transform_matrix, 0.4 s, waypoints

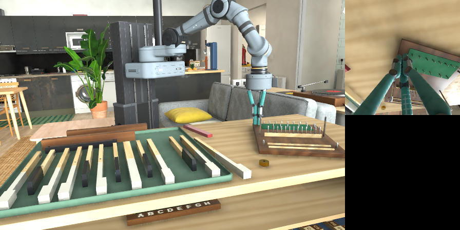R 644 68 36, 1 0 -100, -1 100 0, 5. Base. Camera 1138 -908 303, -70 68 -21, 70 71 -4
matrix: -1.000 -0.012 0.011 0.644 -0.012 1.000 -0.002 0.068 -0.011 -0.002 -1.000 0.036; gripper: 0.005
base: 0.000 0.000 0.000

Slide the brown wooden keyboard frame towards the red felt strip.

matrix: -1.000 -0.011 -0.003 0.634 -0.011 1.000 -0.002 0.066 0.003 -0.002 -1.000 0.035; gripper: 0.000
